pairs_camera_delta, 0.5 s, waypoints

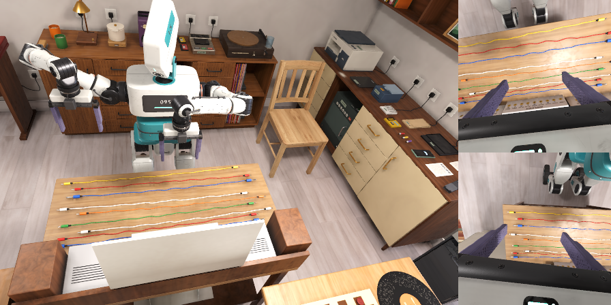R -582 -98 1106, -13 70 71, 98 -1 19, 128. L -203 16 1155, -16 68 71, 96 -6 27, 128. Base. Camera 1151, 16 -68 -71

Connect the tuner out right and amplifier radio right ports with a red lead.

R: position x=-63 y=+40 z=+10 rotation rx=-3.0 ry=+23.7 rz=+9.9 | L: position x=+0 y=+0 z=+0 | base forward=+0 left=+0 turn_left=+0.0
